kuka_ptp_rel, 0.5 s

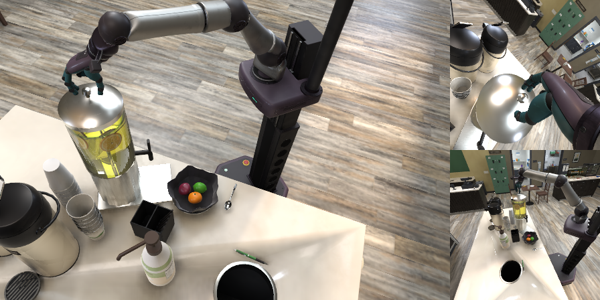R joints -19 44 -20 38 -8 69 38, 745 77 572, 0 0 -100, 88 -48 1, 54, tips 15 12 124, 24 80 125, 6 83 125, -10 41 62, -22 40 57. Torso joints 956. Camera 735 869 1282, -30 -51 -81, -90 43 7

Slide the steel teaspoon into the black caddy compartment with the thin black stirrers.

PTP_REL {A1 -6.87, A2 -15.80, A3 -2.41, A4 23.56, A5 -4.62, A6 -7.05, A7 2.68}
GRIP(52.7)
SET_ring({ring_x 0.0, ring_y 0.0, ring_z 1.5})
SET_little({little_x -0.3, little_y -0.2, little_z 1.5})
